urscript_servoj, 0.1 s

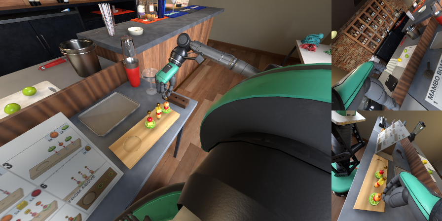R joints 20 76 -12 100 112 -88 -67, 382 -355 149, -7 0 -100, 12 99 -1, 0, tips 15 37 124, 16 56 125, 6 44 75, -10 41 66, -22 39 60. L joints 84 121 -39 123 115 -67 -7, 320 423 454, 35 10 -93, -91 28 -31, 96, tips 15 12 123, 21 -106 124, 4 -106 125, -13 -107 122, -28 -104 102. Torso joints 332. Base. Head -43 46. Camera 78 -54 508, 48 -47 -74, -68 -73 3
servoj([0.3427, 1.3186, -0.2141, 1.7381, 1.9612, -1.5313, -1.1759]) # right
rq_move(255) # right
set_thumb([0.015, 0.037, 0.124]) # right
set_index([0.016, 0.056, 0.125]) # right
set_middle([0.006, 0.044, 0.075]) # right
set_ring([-0.010, 0.041, 0.066]) # right
set_little([-0.022, 0.039, 0.060]) # right
servoj([1.4601, 2.1167, -0.6806, 2.1412, 2.0062, -1.1610, -0.1211]) # left
rq_move(0) # left
set_thumb([0.015, 0.012, 0.123]) # left
set_index([0.021, -0.106, 0.124]) # left
set_middle([0.004, -0.106, 0.125]) # left
set_ring([-0.013, -0.107, 0.122]) # left
set_little([-0.028, -0.104, 0.102]) # left
set_torso([0.332])
set_base([0.000, 0.000, 0.0000])
set_head([-0.7463, 0.7977])

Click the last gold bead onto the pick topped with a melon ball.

servoj([0.3372, 1.3208, -0.2121, 1.7418, 1.9616, -1.5278, -1.1756]) # right
rq_move(208) # right
set_thumb([0.015, 0.025, 0.124]) # right
set_index([0.014, 0.072, 0.124]) # right
set_middle([0.006, 0.044, 0.074]) # right
set_little([-0.021, 0.039, 0.060]) # right
servoj([1.4614, 2.1178, -0.6811, 2.1409, 2.0075, -1.1614, -0.1224]) # left
set_base([0.000, 0.000, 0.0003])
